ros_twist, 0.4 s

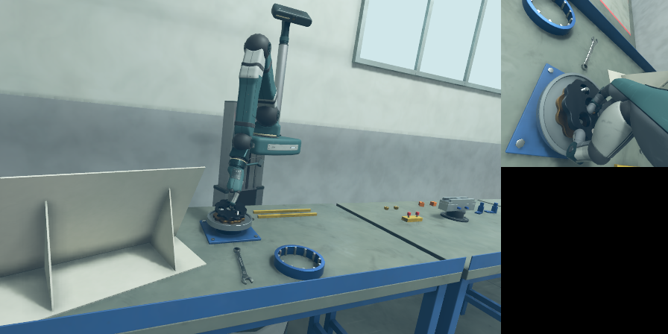R 270 -318 86, -25 7 -96, 71 -67 -23, 19, tips 17 24 107, 17 71 108, 6 45 62. Base. Camera 1010 -874 404, -75 63 -18, 63 77 10

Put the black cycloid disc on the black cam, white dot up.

twist: {linear: {x: -0.001, y: -0.001, z: -0.021}, angular: {x: -0.15, y: -0.08, z: 0.03}}
gripper: {position: 0.003}
thumb: {thumb_x: 0.000, thumb_y: 0.000, thumb_z: 0.000}
index: {index_x: 0.000, index_y: 0.000, index_z: 0.000}
middle: {middle_x: 0.000, middle_y: 0.000, middle_z: 0.000}
cmd_vel: {linear: {x: 0.000, y: 0.000}, angular: {z: 0.000}}
